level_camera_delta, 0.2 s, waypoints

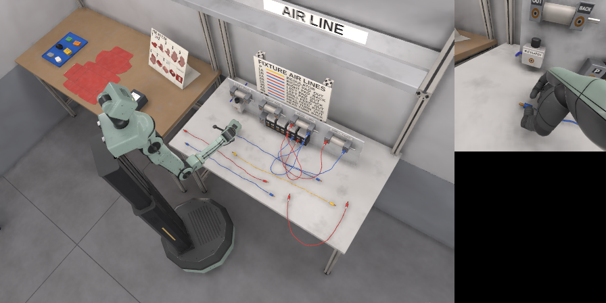R -276 1906 1275, -35 90 26, 60 0 80, 11, tips 22 35 129, 24 78 131, 8 53 90, -13 49 79. Base. Camera 1925, -13 86 50, 99 15 0

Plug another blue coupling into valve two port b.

R500501500500500500500t500500500i500500500m499500500r500500500 B500500500
